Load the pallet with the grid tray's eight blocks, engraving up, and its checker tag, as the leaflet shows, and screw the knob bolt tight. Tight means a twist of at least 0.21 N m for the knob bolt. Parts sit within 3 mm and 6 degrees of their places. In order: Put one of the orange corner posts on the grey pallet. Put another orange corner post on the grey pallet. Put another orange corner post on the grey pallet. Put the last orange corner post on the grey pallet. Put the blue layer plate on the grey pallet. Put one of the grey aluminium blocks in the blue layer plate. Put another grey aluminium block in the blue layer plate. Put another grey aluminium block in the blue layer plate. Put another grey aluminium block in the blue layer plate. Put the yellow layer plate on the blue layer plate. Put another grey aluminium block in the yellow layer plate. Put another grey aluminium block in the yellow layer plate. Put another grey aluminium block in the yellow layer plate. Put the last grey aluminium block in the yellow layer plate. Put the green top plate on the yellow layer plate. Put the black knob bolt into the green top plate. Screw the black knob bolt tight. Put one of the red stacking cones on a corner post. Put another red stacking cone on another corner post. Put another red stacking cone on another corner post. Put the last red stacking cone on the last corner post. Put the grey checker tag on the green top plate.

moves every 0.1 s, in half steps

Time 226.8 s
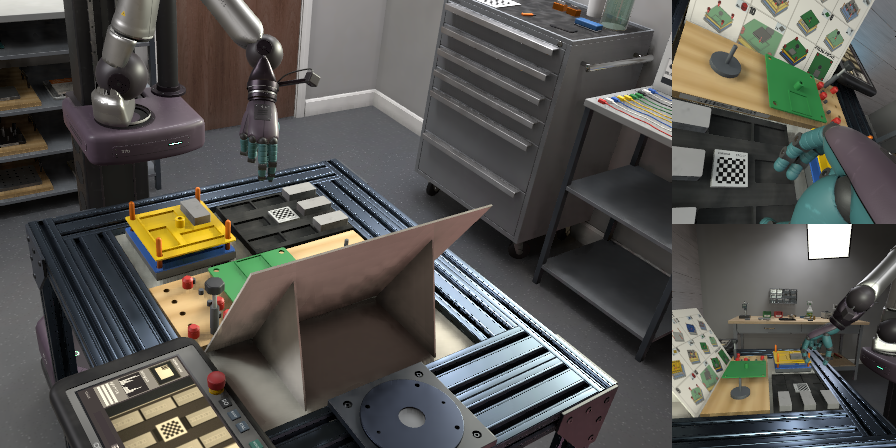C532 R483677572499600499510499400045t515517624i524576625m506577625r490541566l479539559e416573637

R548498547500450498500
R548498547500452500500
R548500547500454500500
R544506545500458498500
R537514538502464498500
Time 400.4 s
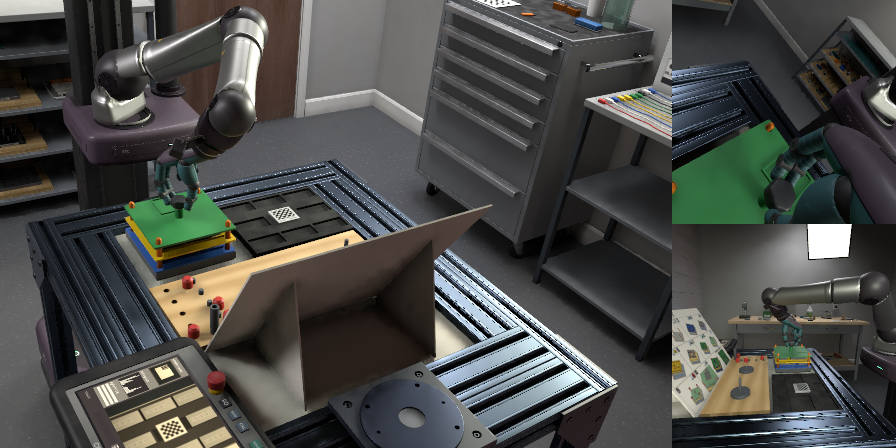C532 R444676531500600500417500555027t513524624i524565625m506567626r490542556l478542551e465617606

Rt502486500i500517500m500517499r500497503l500500503
Rt502491500i499516500m500512499r500498506l500499503
Ri499507500m500505500r500499504l501498506
Rr500500503
Rr500500502l500500503
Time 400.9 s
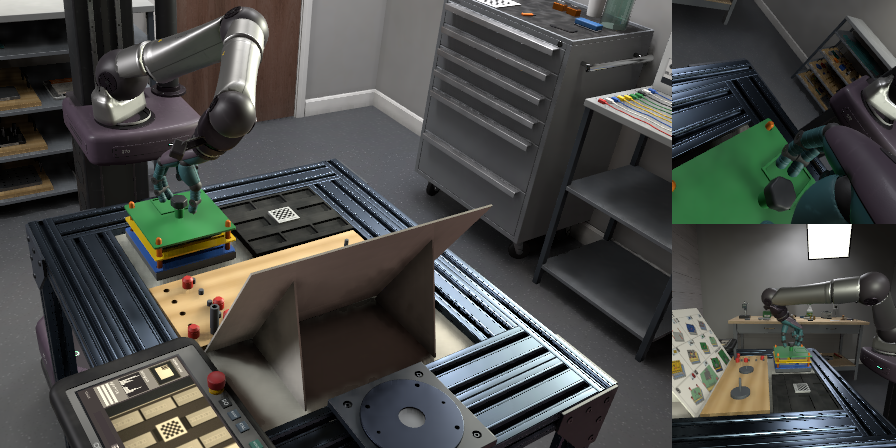C532 R444676531500600500417500555051t515514624i523580625m506580625r490540562l479539558e465617606

Rr500500502l500500502
Rr500500502
Rr500500502
Rr500500502l500500501
Rr500500502
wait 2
R498500502500468500500
R498500502500436500500e510484560
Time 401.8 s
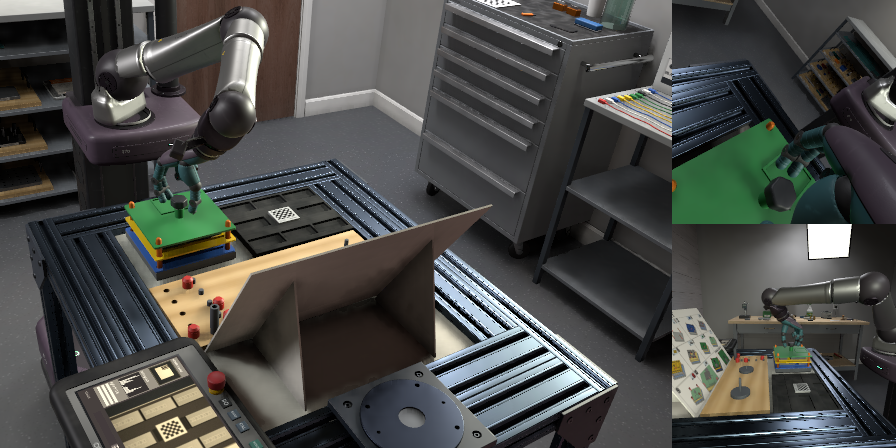C532 R444676531500600500415500552051t515514624i523580625m506580625r490540566l478540559e465616607

R498498502500410500500
R496496501498400500500
R496494501500396500500
R496496501500396500500
R498496502500394502500
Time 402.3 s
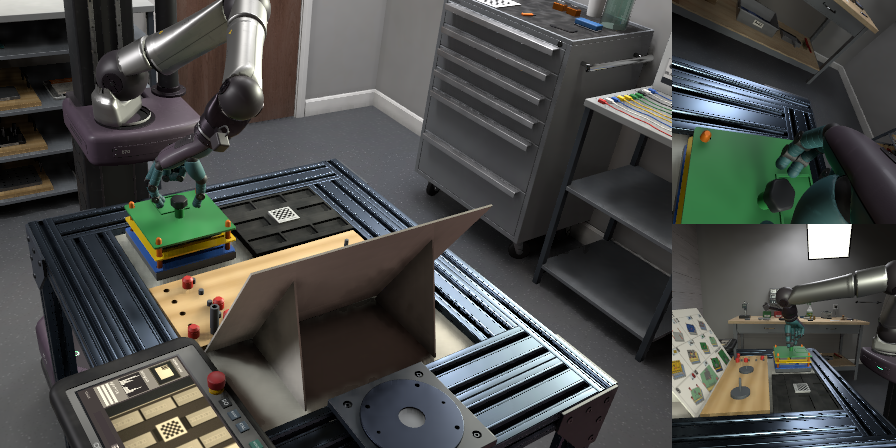C532 R444676531501600500400501496051t515514624i523580625m506580625r490540566l478540559e464608624

R500498502498394502500
R500498502498394502500
R500498502498396500500
R500498502498396500500
R500498502498394500500
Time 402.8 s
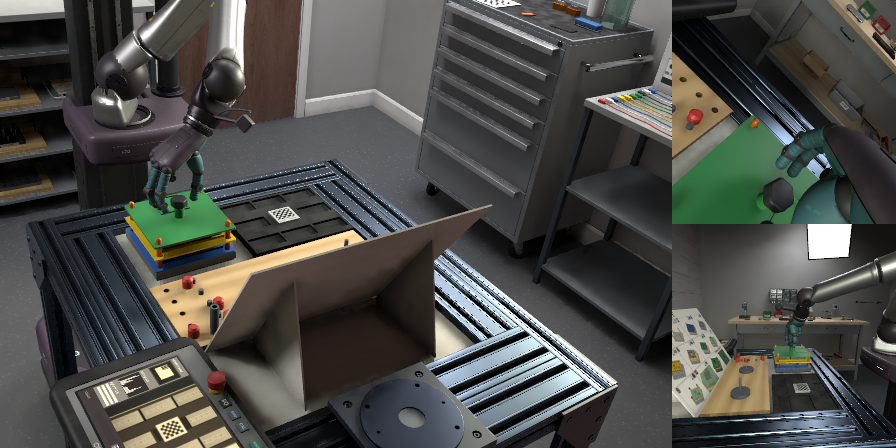C532 R444676531500600500433500426051t515514624i523580625m506580625r490540566l478540559e451592636

R500498502498394500500
R498498502500396500500
R498500502500404500500
R498498502498414500500
R500494502496434497500
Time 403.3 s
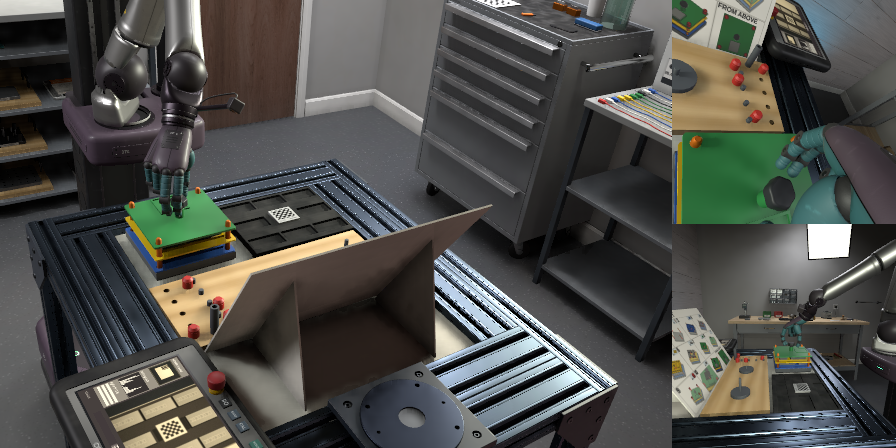C532 R444676531499600501490501401051t515514624i523580625m506580625r490540566l478540559e425576631

R500492502496454497500
R498492500498474498500
hold
hold
R498498502500498500500
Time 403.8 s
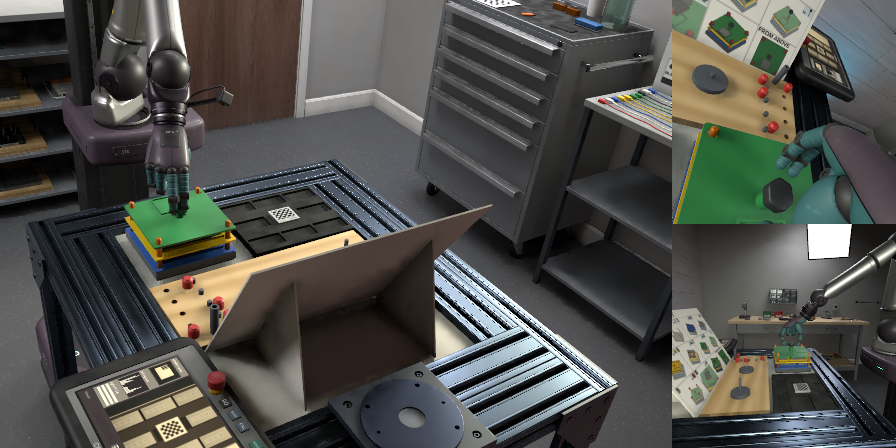C532 R444675531500600500517500401051t515514624i523580625m506580625r490540566l478540559e415573628

hold
hold
Rt500505500i500496500m500495500
hold
Ri500496500
Rt500503500i500496500m500495500
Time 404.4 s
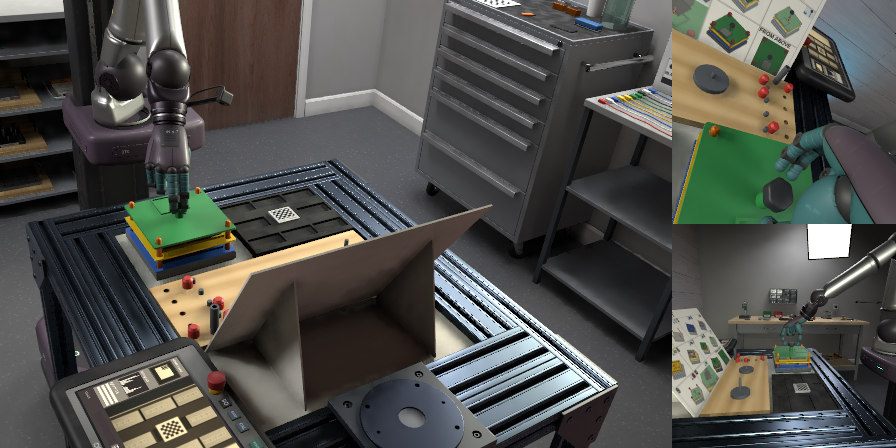C532 R444675531500600500517500401044t515518624i523576625m506576625r490540566l478540559e415573628

Rt500503500i500496500m500495500
Ri500496500
Rt500503500i500496500m500495500
Rt500503500i500497500m500495500
Rt500503500i500496500
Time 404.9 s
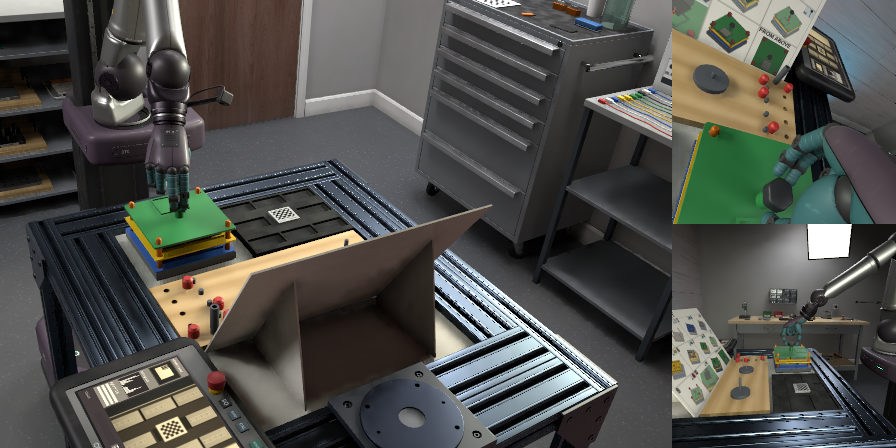C532 R444675531500600500517500401034t515521624i523571625m506569625r490540566l478540559e415573628

Rt500498500m500495500
Ri500497500m500495500
Ri500497500m500498500
Ri500497501m500501500
Ri500497501
Ri500496500
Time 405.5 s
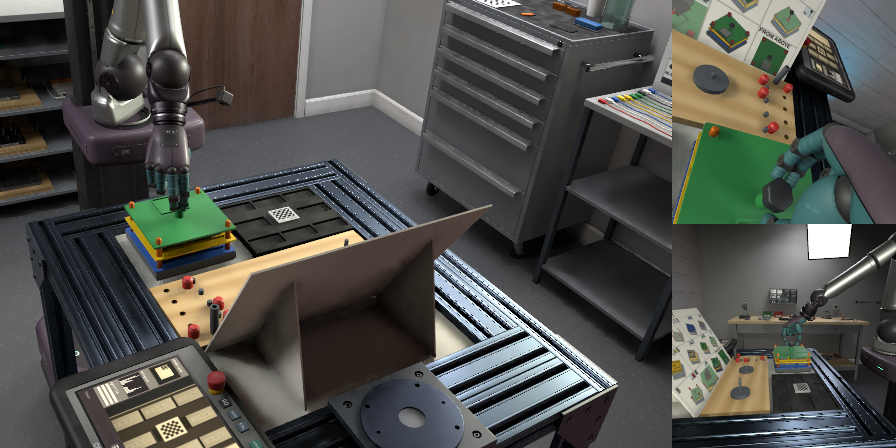C532 R444675531500600500517500401031t515520624i523565626m506566626r490540566l478540559e415573628

Rt500504500i500498499m500497499
Rt501513498i499494497m500492497r500501498l501500498
Rt502523495i499490497m500488496r500500497
Rt502526492i498487495m500487494l501500497
Rt502522493m500487495r500500497
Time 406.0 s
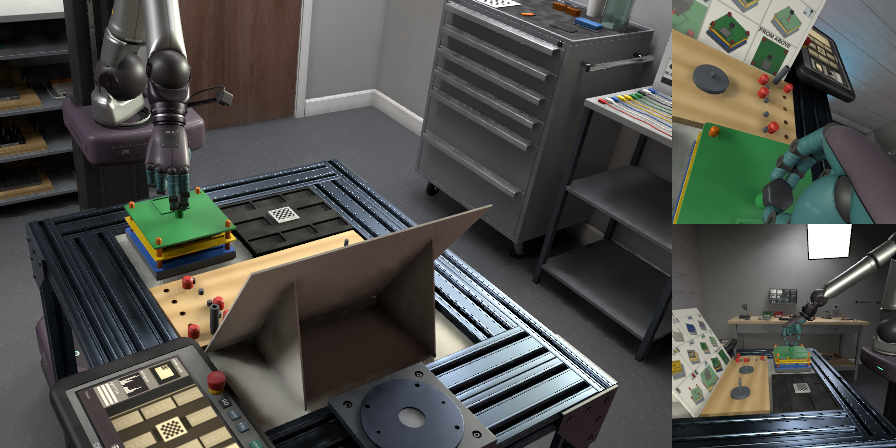C532 R444675531500600500517500401021t516527623i524563625m506563625r490540564l479540557e415573628

R498500502500502500500t502524492i498485495m499485494r500500497l500500498
R498500502500510500500r500500497l500500498
R498502502500518500500i498486496r500500497l500500498
R497504504500524500500r500500497l500501498
R497504504500528500500
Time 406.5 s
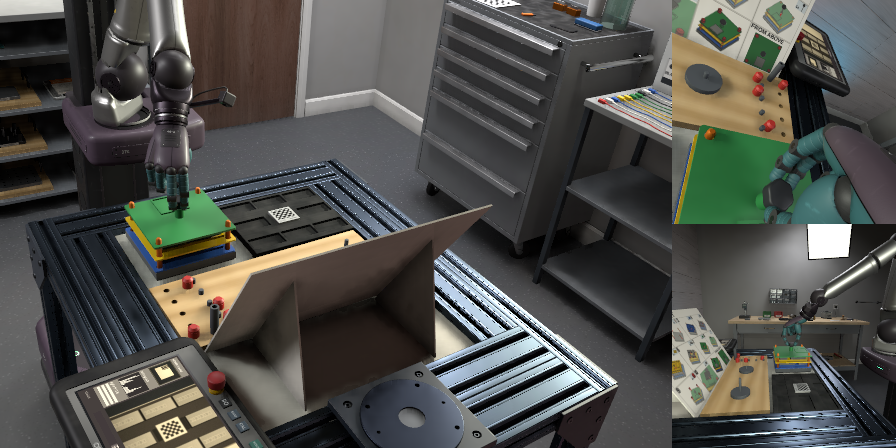C532 R444675531500600500511500401021t515527623i524562625m506563625r490540560l479540554e418574629

R497504504500530500500r500501498l500501498
R496504501500532500500
R496504501500532500500
R496506501500532500500t507524492m500484493r499501498l500501498
R496506501500530500500
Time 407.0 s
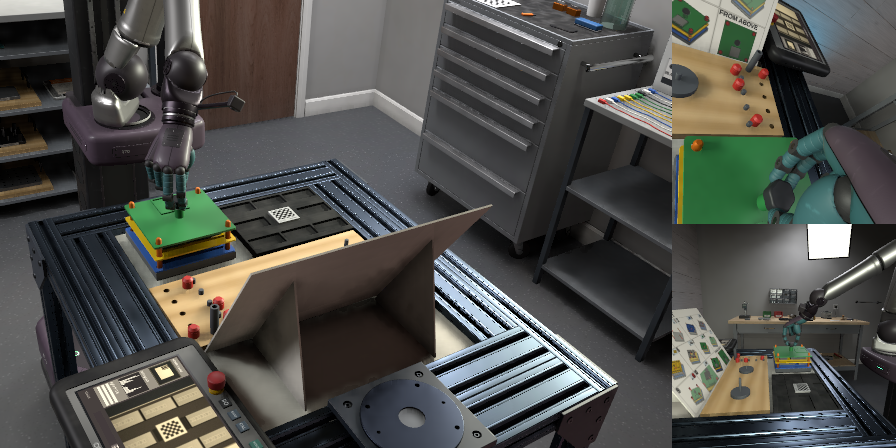C532 R444675531500600499491499400020t511528623i524561625m506564625r491541558l479541552e428578633

R496506501500526500500t510524492
R496506501502520500500t511525492r500502499
R496506501502516500500
Rt513525492
Rt514525491
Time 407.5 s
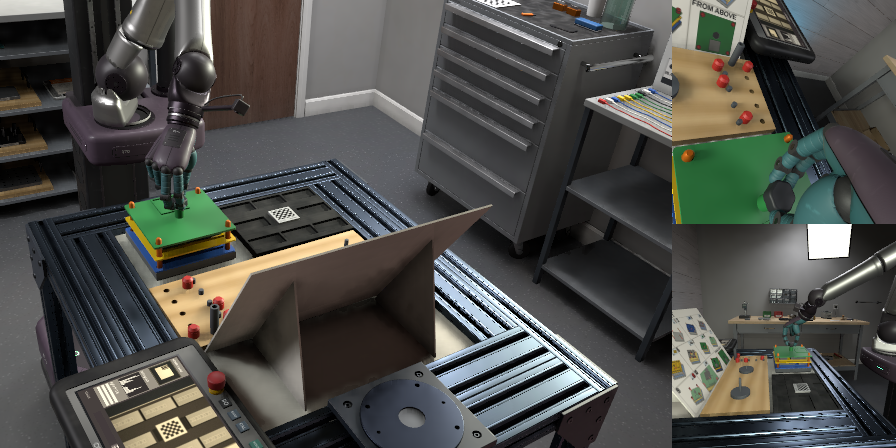C532 R444675531500600500477500403020t509527623i524560625m507564625r490543555l478542551e434580634

hold
Rt516526491
hold
hold
R496506501500510500500t517532487i496486494m498481491
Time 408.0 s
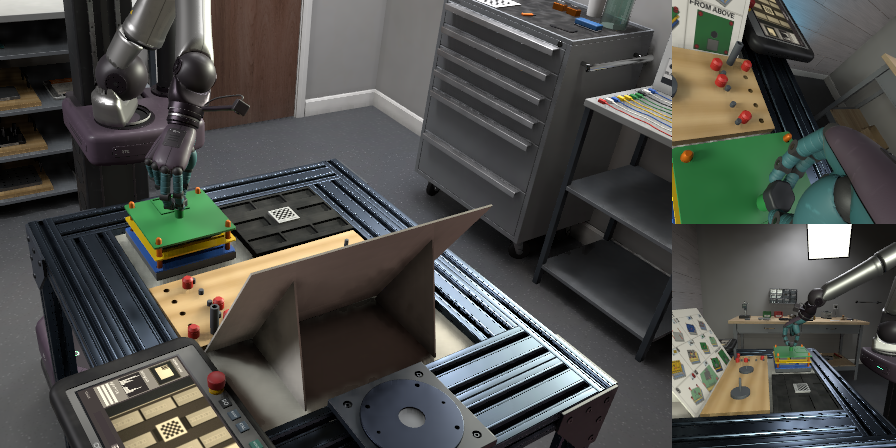C532 R444675531500600500476500403020t510527623i525560625m507563625r490543555l478542551e434580634

R496508501500518500500t517533486i496485494m498480491
R496508501500524500500
R496508501500528500500i497484494m500481491
R495508503500528500500t516534486e547528509
R495510503502524500500
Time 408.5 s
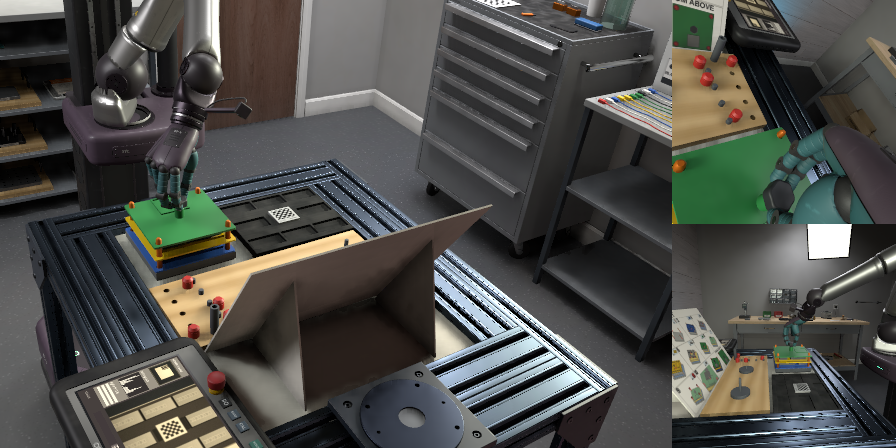C532 R444675531500600499463499407020t512527623i523561625m506563625r490543555l478542551e440584636

R495510503502520500500
hold
R496510501500510500500t517534485i497483493
hold
hold
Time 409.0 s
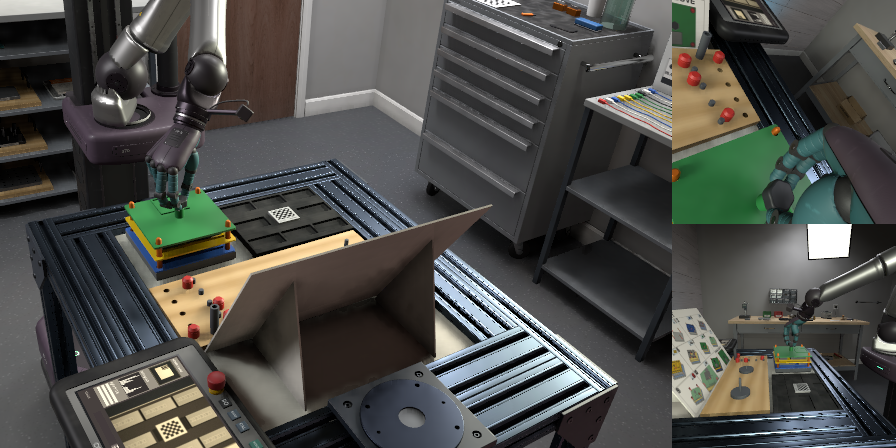C532 R444675531500600499456499410020t512527623i524561625m506562625r490543555l478542551e443586637

hold
R498510502502512500500
R498510502502520500500
R498508502502526500500
R500508502500528500500
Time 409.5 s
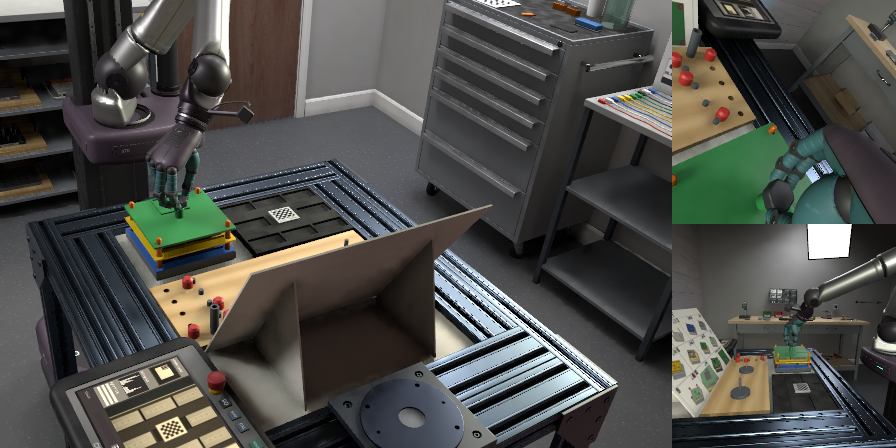C532 R444675531500600500451499413020t513527623i524561625m506562625r490543555l478542551e445588637

R500510502500526500500
R499510504500524500500
R497510504500520498500
R497508504502516498500
hold
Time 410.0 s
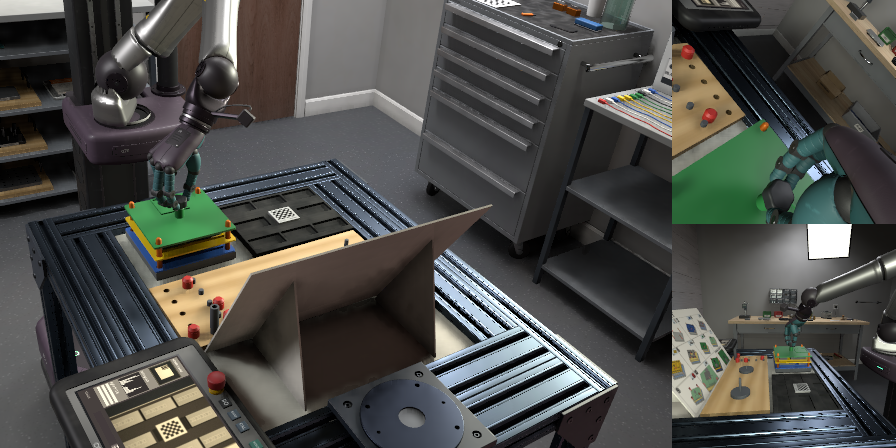C532 R444675531500600499439499421020t513527623i524562625m506563625r490543555l478542551e450591637

hold
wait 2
Rt513526491i497487495m499485493
Rt505509498i499495499m500495498
Rt500499500i500501500m500501500
Rt500497500i500503500m500503500
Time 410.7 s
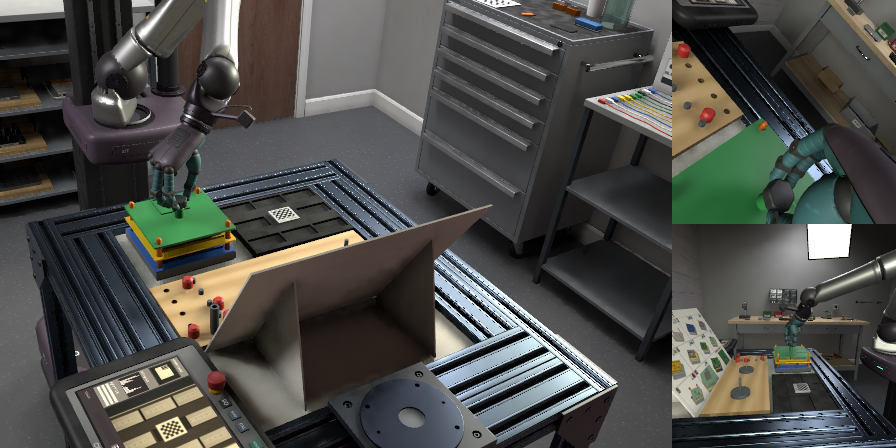C532 R444676531500600500437500422023t512526623i524563625m506565625r490543555l478542551e450591637

R498508502500502500500t501495500i500505500m500504500
Rt502488501i500513500m500513500r500498504l500498504
Rt502491501i499514500m500514500l500499503
Rt502495501i499509500m500509500r500498507l501498506
Ri500502500m500501500r500500504l501499503
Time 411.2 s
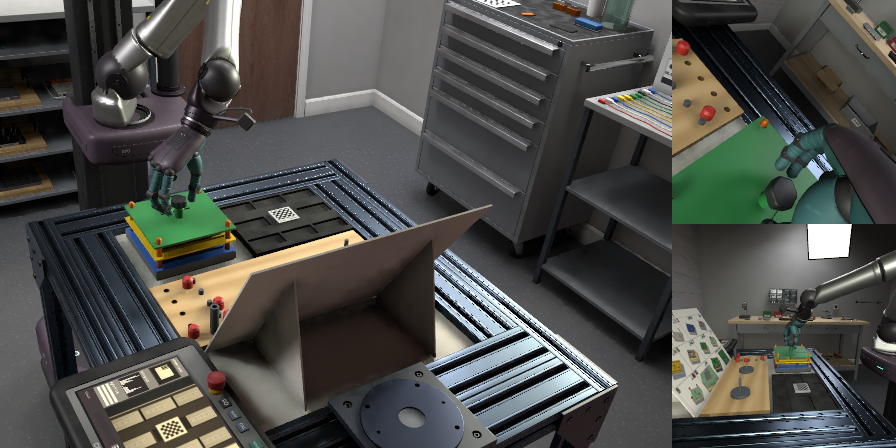C532 R444677531500600500437500423048t514516624i523578625m506579625r490541561l478540555e451592637

Rt501501500r500500503l500500502
Rr500500502l500500502
R498494502i500499500r500500502
R498490502r500500502
R498480500r500500502l500500502
R498472500
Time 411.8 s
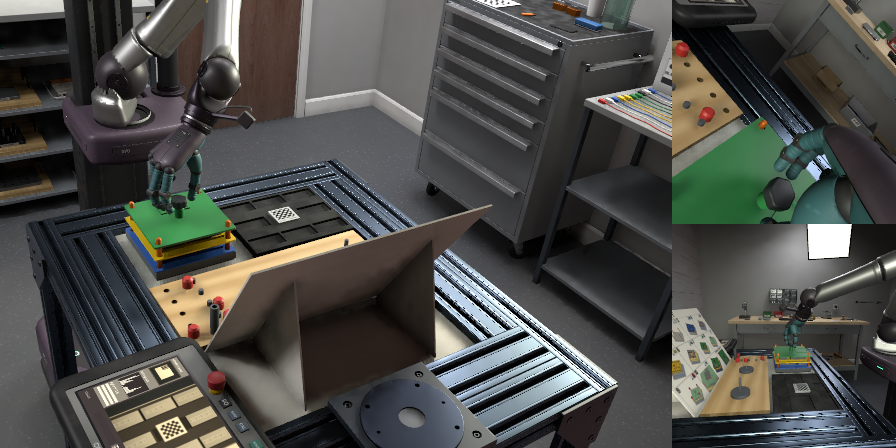C532 R444675531500600500436500423045t515517624i524576625m506577625r490541565l479539558e450591637

R498464502r500499501
R498464502
R498470502
R496478499
hold
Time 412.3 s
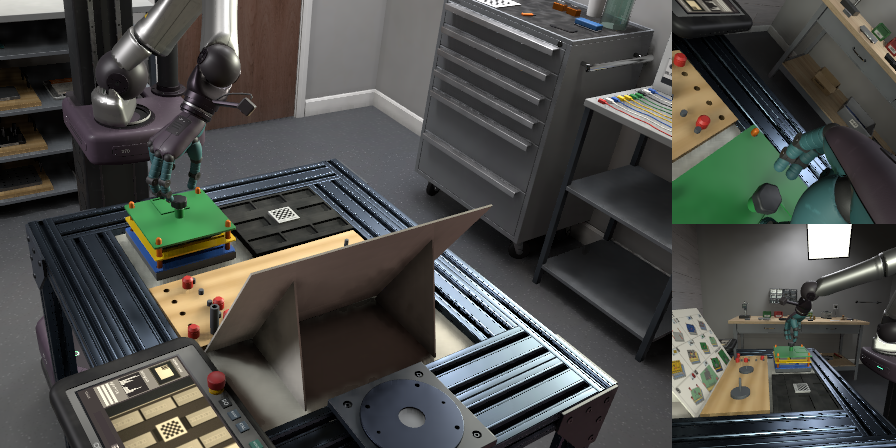C532 R444669531500600500436500423045t515517624i524576625m506577625r490540566l478540559e448589638

hold
hold
hold
R499498496500498500500t500505500i500495500m500495500
R501498490500492500500
R505498479500484500500i500495500m500495500
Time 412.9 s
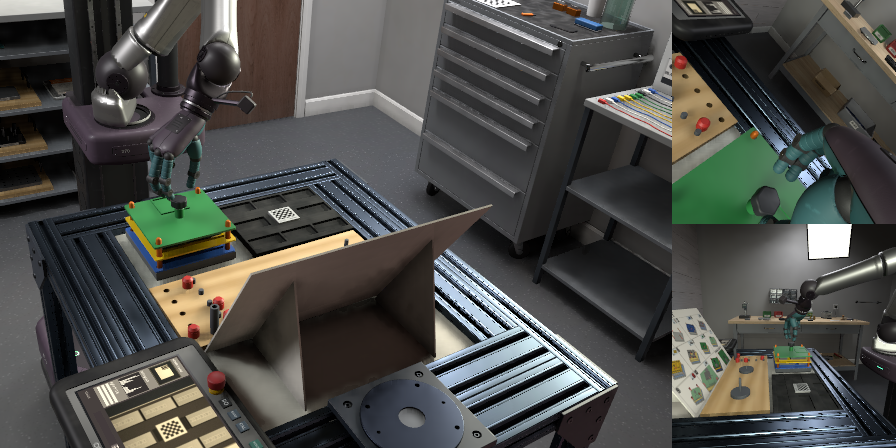C532 R444668531500600500438500422038t515520624i524573625m506573625r490540566l478540559e447589638

R506498471500476500500t500501500i500499500m500499500
R510496461500468500500t501506499i499497499m500497499r500500499l501500499
R510496457500462500500t500502500i500499500m500499500r500500501l501499500
R513496451500460500500t501506499i500496499m500496499r500500499
R513498449500458498500t500498500i500501500m500501500r500500501
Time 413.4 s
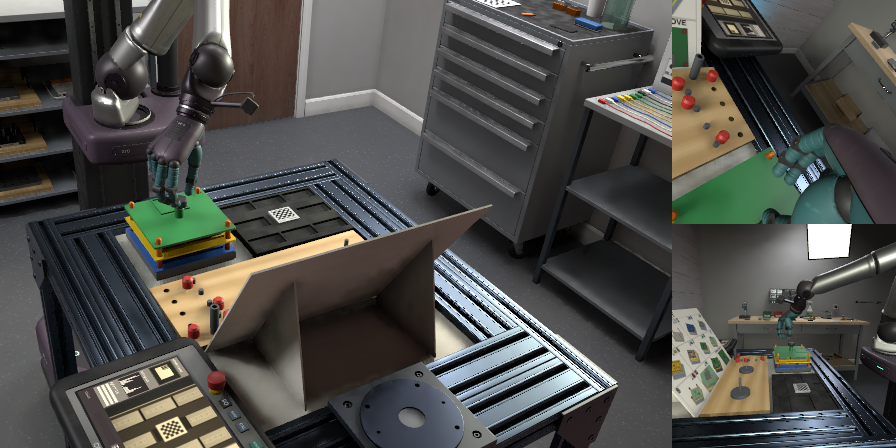C532 R447668523499600500456500410030t515525624i524569625m506570625r490540566l479539559e443586631

R514500447500458498500t500499500i500501500m500501500
R513502449498458498500
R513504449498458500500
R513508449498458500500
R513510449498458498500
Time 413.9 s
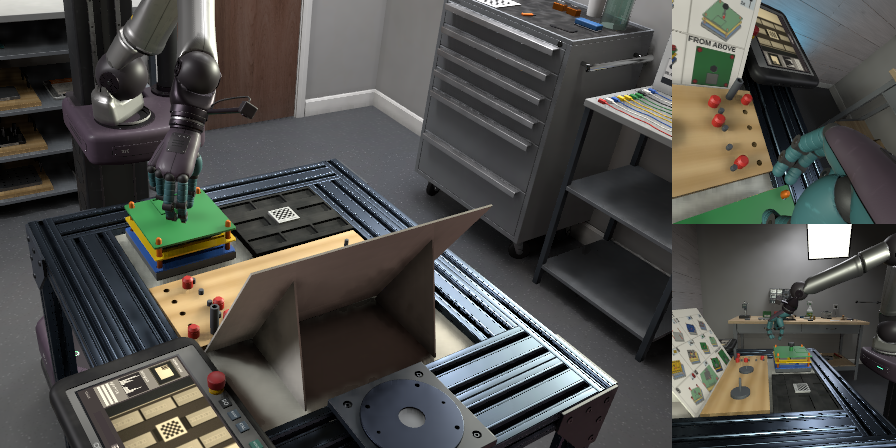C532 R450669513499600500484500401032t515524624i524570625m506571625r490540566l479539559e437583620

R511510451498458498500
R511512451500458498500
R509514451498458500500
R509520453498462500500
R506526458498468498500
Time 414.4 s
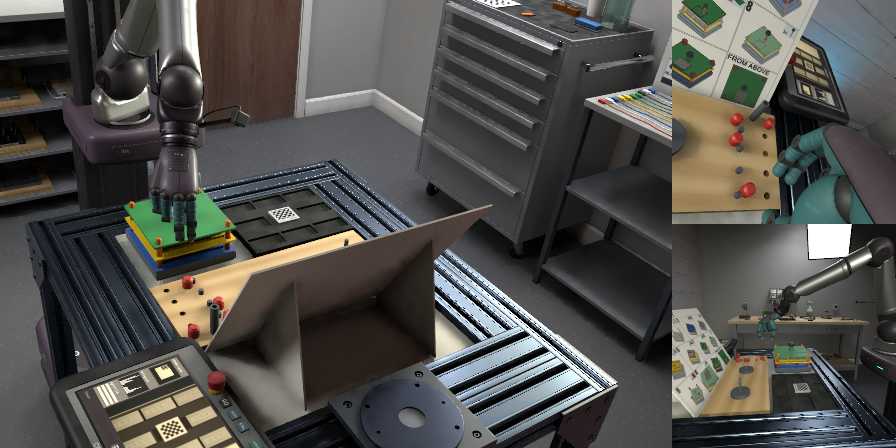C532 R453672502499600500513500401032t515524624i524570625m506571625r490540566l479539559e429582607

R505536466500476498500
R503546476500484498500
R502554486
R501556492
R498552498
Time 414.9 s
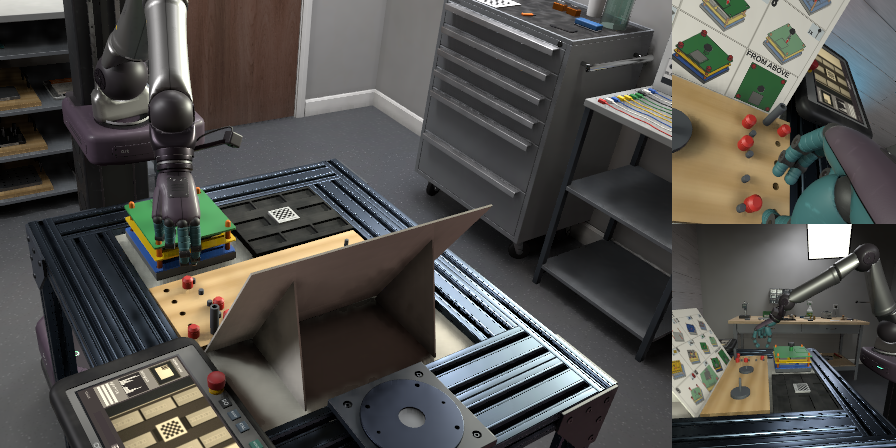C532 R454682497500600500524500403032t515524624i524570625m506571625r490540566l479539559e426585598

R498540500
R498528502
R498516502
hold
hold
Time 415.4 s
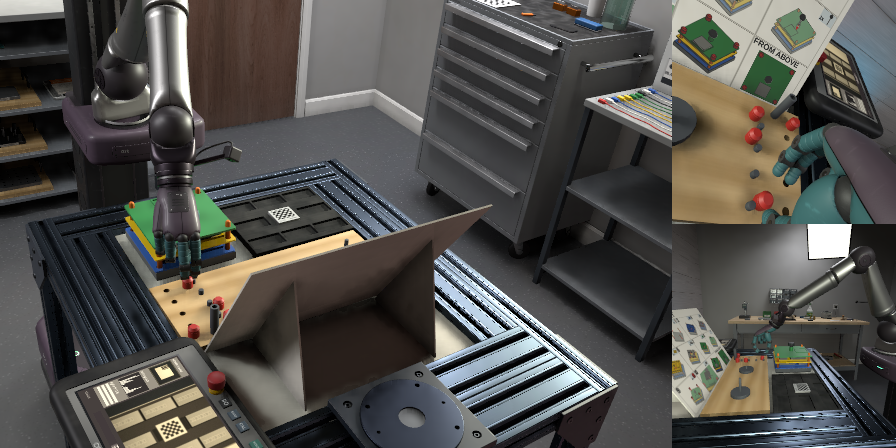C532 R454687497500600500524500403032t515524624i524570625m506571625r490540566l479539559e427587595

hold
hold
R498502500
R498506500
R496510499
R496514499
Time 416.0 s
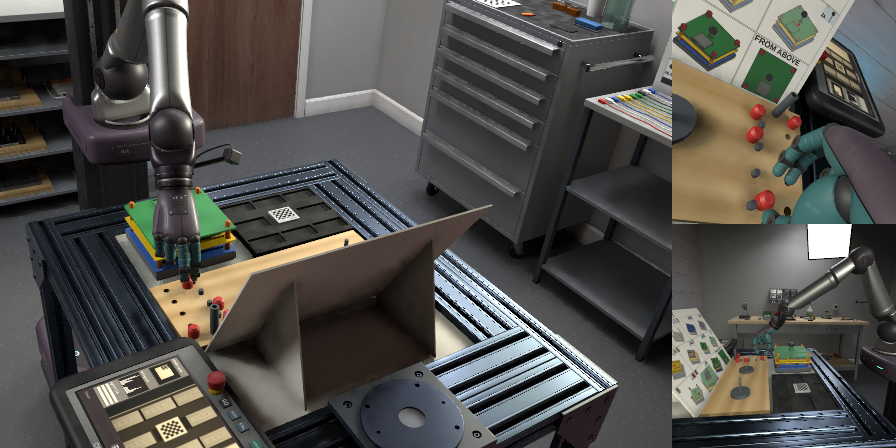C532 R454689497500600500524500403032t515524624i524570625m506571625r490540566l479539559e427587595

R496520499
R498522500
R498522502
R496520501
R496520501
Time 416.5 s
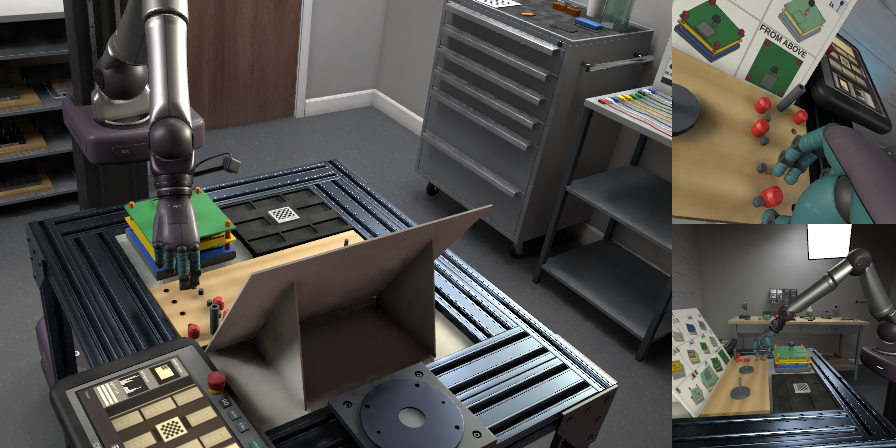C532 R453693497500600500524500403032t515524624i524570625m506571625r490540566l479539559e427589593

R498518502
R500514502
R500508502
hold
hold
hold
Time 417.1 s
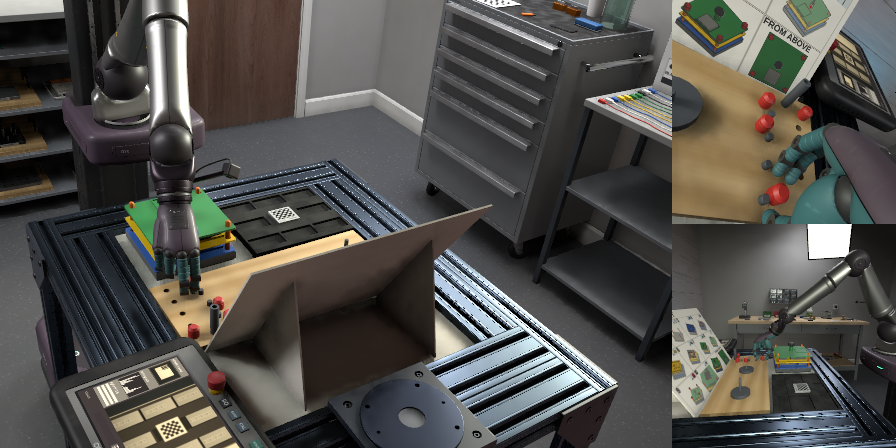C532 R453696497500600500524500403032t515524624i524570625m506571625r490540566l479539559e428590591

R498496500
R500494500
hold
hold
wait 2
Rt500504500i500496500m500496500
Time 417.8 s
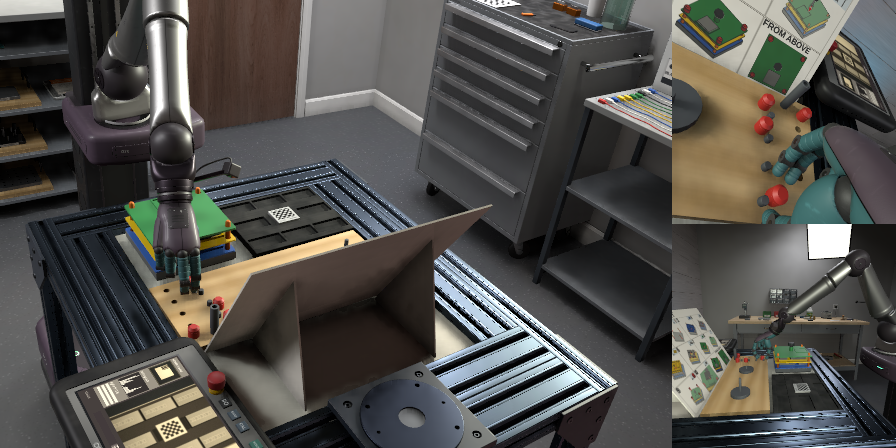C532 R454695497500600500524500403032t515524624i524570625m506571625r490540566l479539559e428590592

hold
Rm500496500
Rt500503500i500496500m500496500
R498498502i500496500m500496500
Rt500503500m500496500
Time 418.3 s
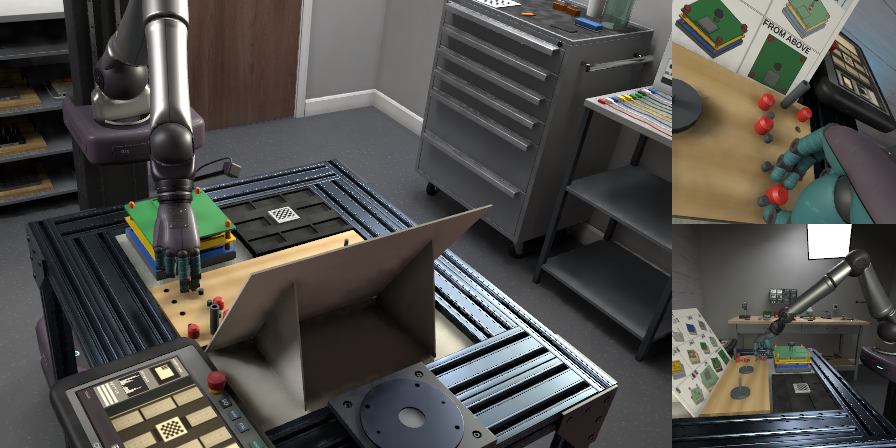C532 R454695497500600500524500403020t515529624i524564625m506564625r490540566l479539559e428590592

Ri500496500m500496500
Rt500503500i500496500m500496500
Rt499503500i500496500m500496500
Ri500496500m500495500
Rt500498500i500496500m500501500
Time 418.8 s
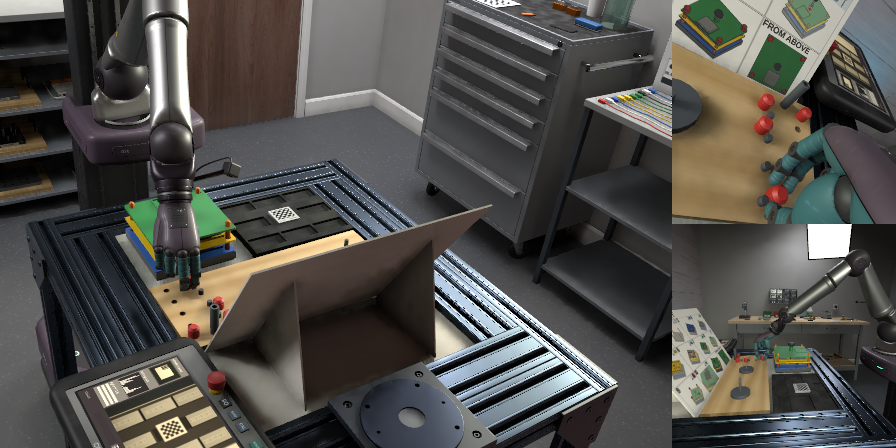C532 R454695497500600500524500403014t515531624i524559625m506560626r490540566l479539559e428590592

Rt500503499i500499499m500498499
Rt501512497i499496498m500495497r500501498l500501498
Rt502519494i498494497m500492496r500500497l500500497
Rt501514496i499495498m500494497
R498498500m499493497r500500497l501500497
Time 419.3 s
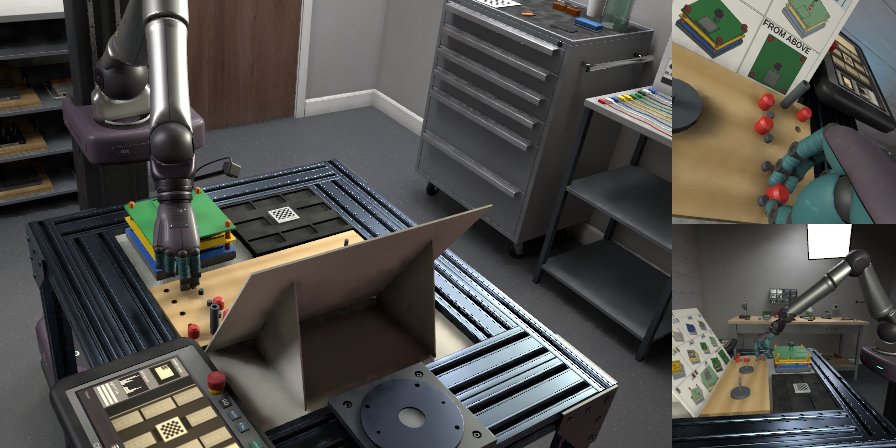C532 R454695497500600500524500403011t515533624i524558625m507560625r490540563l479539557e428590592

Rt501511497r500500497
R498496500l501501498
R498494500r500500497l500500498
R498490500
R498484502500498500500r500500497l500500498
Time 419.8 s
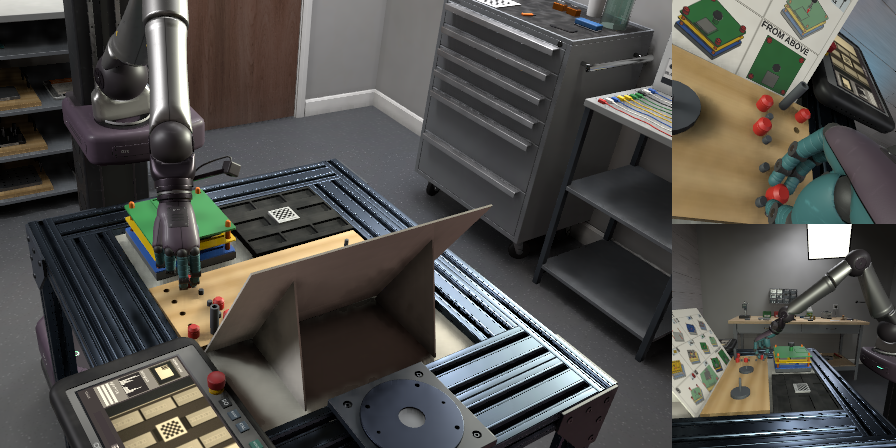C532 R454694497500600500524500403011t516533624i524558624m506559625r490540559l479539554e428589592

R497474504
R495464503500496500500
R493454503500494500500m500494498r499501498l500501499
R492444503500490500500
R491438507500486500500
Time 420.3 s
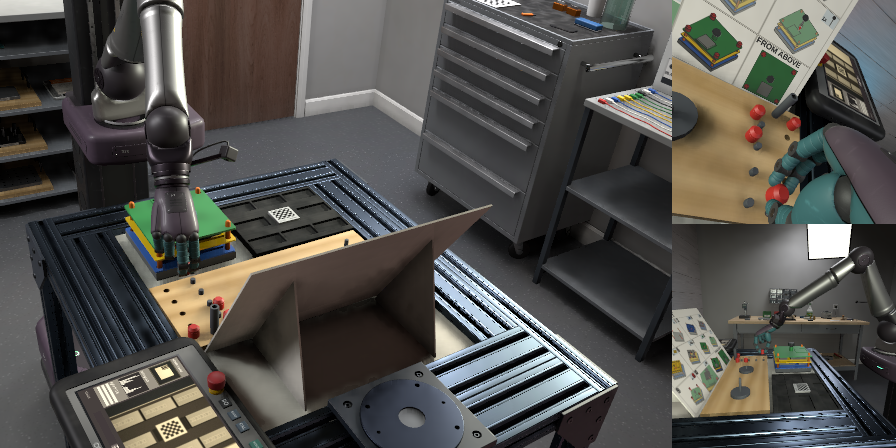C532 R453686497500600500528500404011t516533624i524558624m506559625r490541557l479540552e425586594

R488434512500482500500
R481438518500480500500t500512496r500502499l500501499
R475444523500478500500
R468454528500478500500
R461464533500478500500
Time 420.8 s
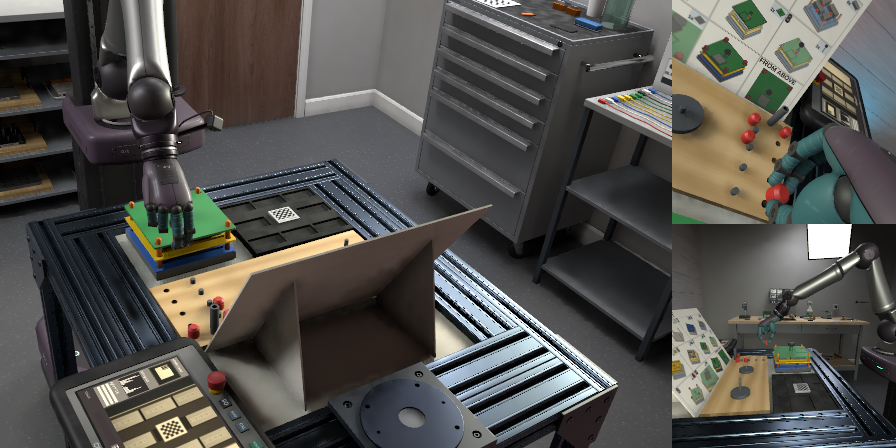C532 R449675501500600500541500409011t515533624i524558624m506559625r490542556l478541551e414581599

R459476535500480500500
R459486535500482498500
R461498531500486500500e465488517
R466506525500490500500
R473512520
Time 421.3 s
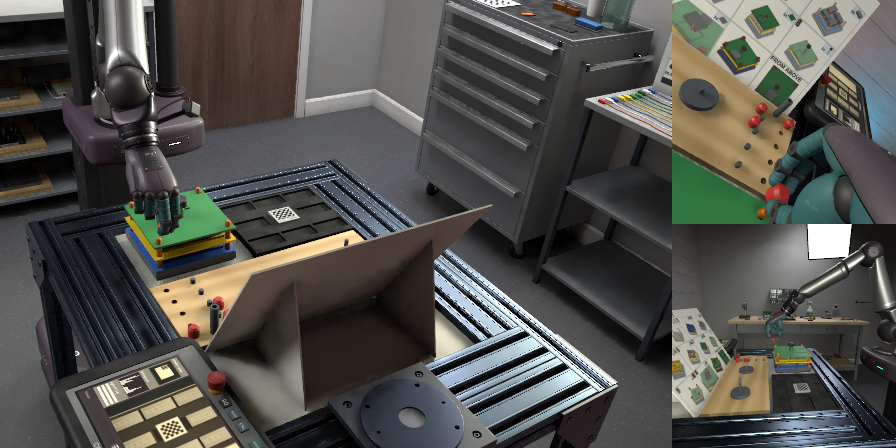C532 R441674507500600500551500414011t515533624i524558624m506559625r490542556l478541551e405577603

R482512514502496500500
R489512508
hold
R495506503
R498502502
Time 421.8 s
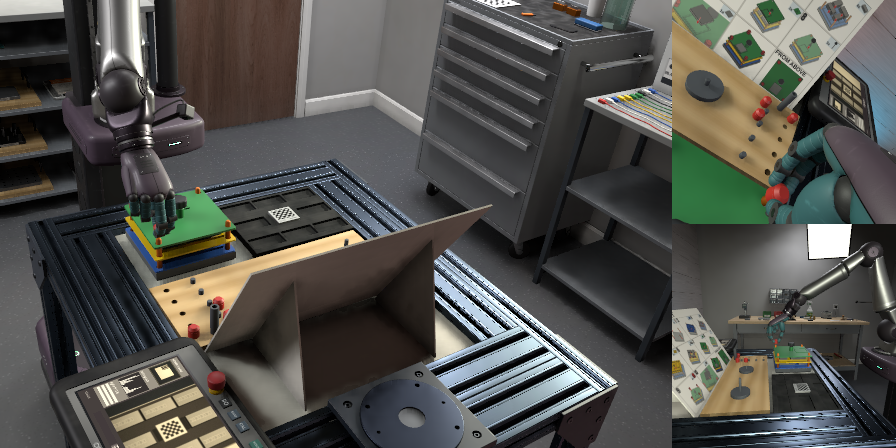C532 R439676508500600500552501414011t515533624i524558624m506559625r490542556l478541551e404577603

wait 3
R498500502
R496502501m500493497r500501500
hold
R496504501
R496506499
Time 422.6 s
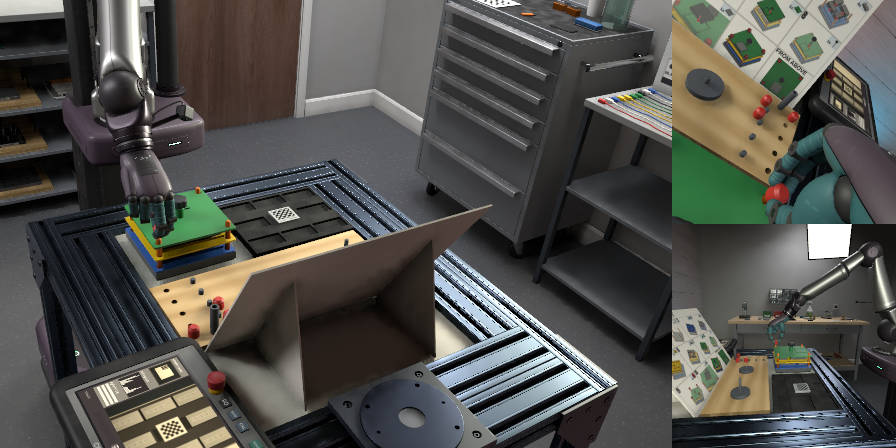C532 R439676508500600500552501414011t515533624i524558624m506559625r490543556l478541551e404577602

R496508499
R498508500
R498508502
hold
R500504502
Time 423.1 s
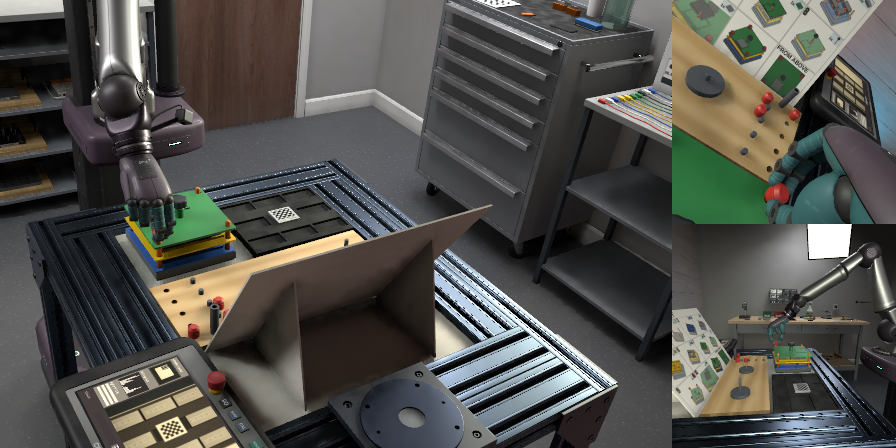C532 R439678508500600500552501414011t515533624i524558624m506559625r490543556l478541551e403577601

hold
hold
hold
hold
R498500500
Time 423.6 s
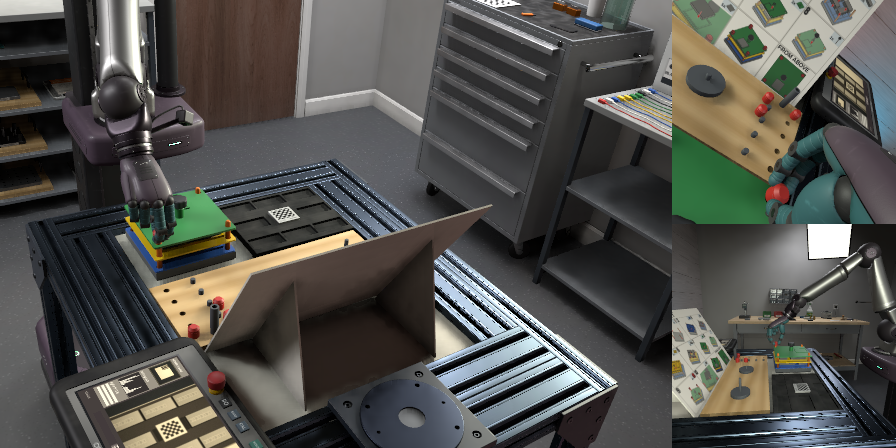C532 R439679508500600500552501414011t515533624i524558624m506559625r490543556l478541551e403578601

hold
R498502500
R498502500
R498504500
R498506500
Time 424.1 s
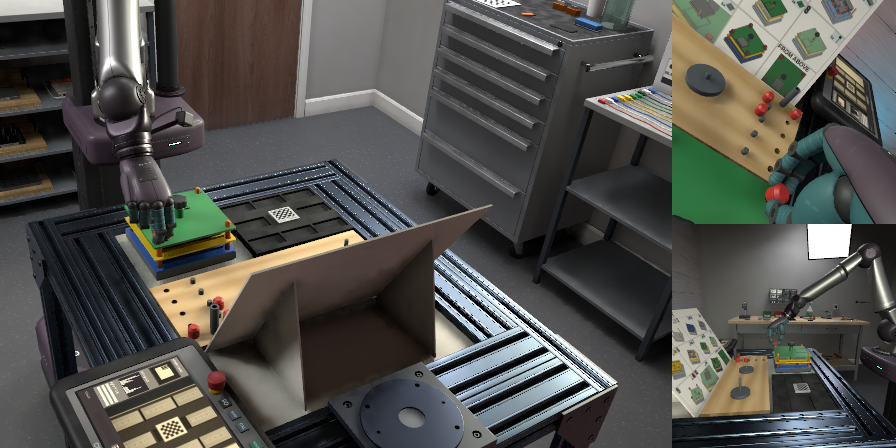C532 R439679508500600500552501414011t515533624i524558624m506559625r490543556l478541551e403578600

R498508500
R498508500
R498506500
R498504500
R498502500498500500500
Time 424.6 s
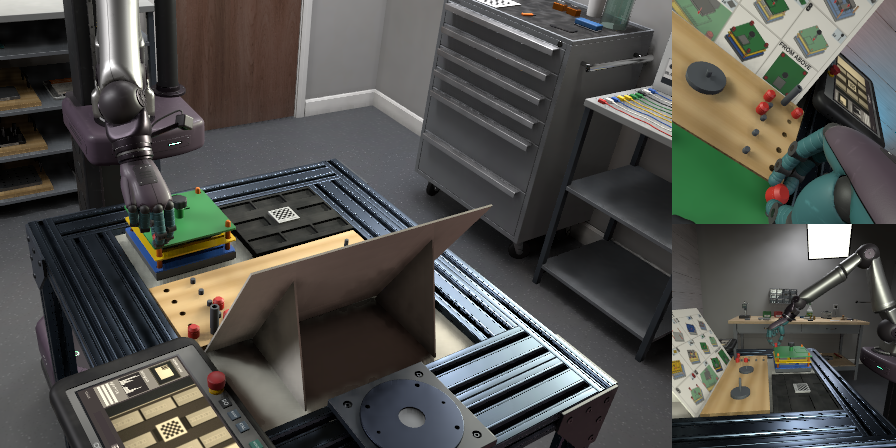C532 R439681508500600500552501414010t515533624i524558624m506559625r490543556l478541551e403578599

Rt500513496i498495499m500492496
R498502502t500516495i498494499m500491496
Rt500518494i498493498
hold
Rm499491496
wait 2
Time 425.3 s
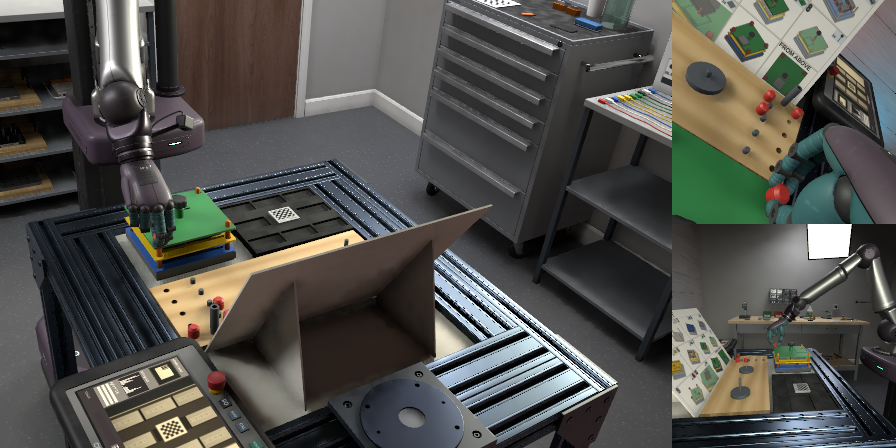C532 R439681508500600500552500414010t515533624i523557625m506558625r490543556l478541551e403578599

Rt502527489i498489496m500486493
Rt503532485i498486494m500484491
R498502502t503533485i498485494m499482491
hold
Rt504533484
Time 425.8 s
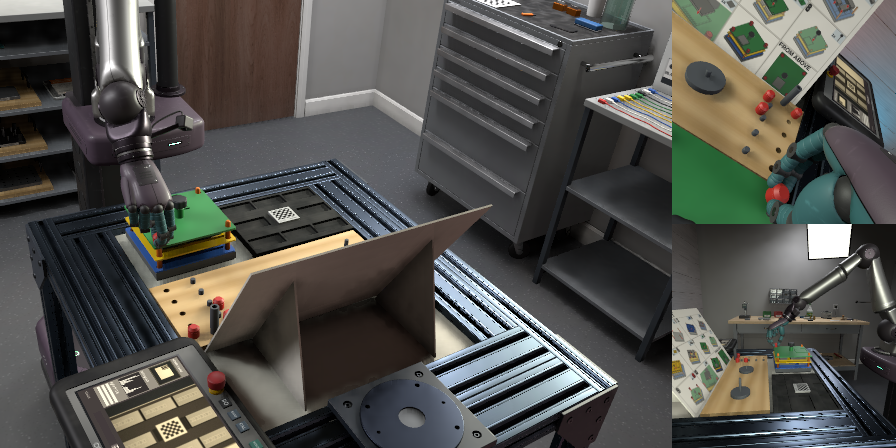C532 R439681508500600500552500414009t514534624i525556624m508559625r490543556l478541551e403578599

hold
R500504502
hold
hold
R500506502
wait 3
R500504502t506533484m497481489
R500502502
